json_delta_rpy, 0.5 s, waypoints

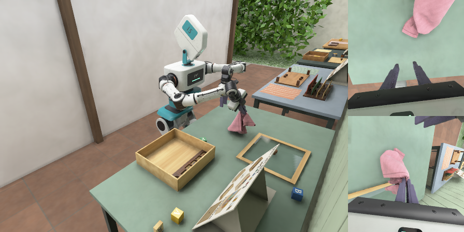R 601 -94 194, 10 64 -77, 12 76 64, 5. L 383 38 134, 0 0 -100, 6 -100 0, 50. Base. Camera 1051 -1226 801, -60 64 -48, 74 67 -3

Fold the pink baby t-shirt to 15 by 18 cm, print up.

{"right": {"position": {"x": 0.1, "y": 0.0, "z": -0.1}, "rotation": {"roll": 0.0, "pitch": 0.0, "yaw": 0.1}, "grip": 0.00}, "left": {"position": {"x": 35.3, "y": -1.6, "z": -20.0}, "rotation": {"roll": 0.1, "pitch": 0.2, "yaw": 17.4}, "grip": 0.33}}
